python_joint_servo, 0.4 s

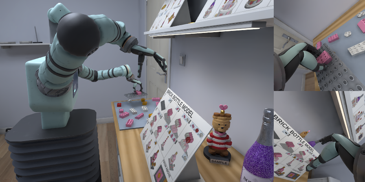R joints 121 87 -81 135 -148 123 -141, 413 -265 383, 16 -27 -95, 93 -27 23, 81, tips 13 -10 103, 18 89 104, 3 89 105. L joints 28 63 -18 117 70 -101 88, 487 346 116, 0 0 -100, -95 -30 0, 26, tips 12 -20 104, 17 -59 105, 3 -59 105. Torso joints 273. Base. Camera 228 -883 504, 19 94 -29, 98 -20 -2
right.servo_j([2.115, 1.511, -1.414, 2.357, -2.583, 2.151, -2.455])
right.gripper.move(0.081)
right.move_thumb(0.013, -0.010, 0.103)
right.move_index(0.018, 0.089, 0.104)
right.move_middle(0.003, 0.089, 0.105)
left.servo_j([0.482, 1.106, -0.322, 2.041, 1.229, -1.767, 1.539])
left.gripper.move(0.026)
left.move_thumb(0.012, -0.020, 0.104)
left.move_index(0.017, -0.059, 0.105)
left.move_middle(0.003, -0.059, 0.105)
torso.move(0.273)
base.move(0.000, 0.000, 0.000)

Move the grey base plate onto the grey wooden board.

left.servo_j([0.453, 1.077, -0.398, 2.160, 1.210, -1.973, 1.897])
left.gripper.move(0.011)
left.move_thumb(0.013, -0.038, 0.099)
left.move_index(0.017, -0.047, 0.102)
left.move_middle(0.004, -0.052, 0.103)
